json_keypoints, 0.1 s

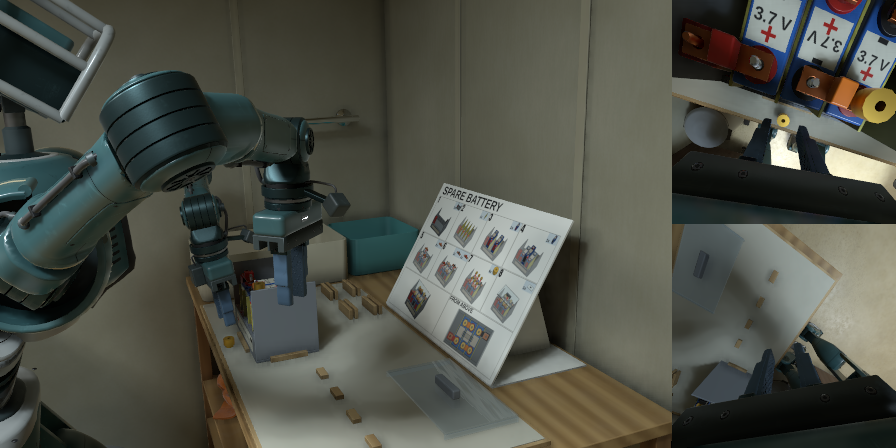R 366 -209 1000, -2 1 -100, -71 -70 1, 28. L 320 123 854, 14 2 -99, 10 -99 0, 36. Base. Camera 158 -999 1289, 32 92 -23, 94 -34 -5
{"right": {"points": [367.8, -209.8, 1120.3, 382.9, -192.2, 1000.2, 348.6, -226.1, 1000.6]}, "left": {"points": [303.4, 121.1, 972.9, 322.9, 95.8, 853.9, 317.3, 151.0, 854.2]}, "base": [0.0, 0.0, 0.000]}

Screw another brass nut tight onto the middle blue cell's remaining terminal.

{"right": {"points": [367.8, -209.8, 1120.2, 382.9, -192.2, 1000.0, 348.6, -226.1, 1000.5]}, "left": {"points": [303.4, 121.2, 954.9, 322.8, 95.8, 835.9, 317.4, 151.0, 836.2]}, "base": [-0.2, 0.1, 0.001]}
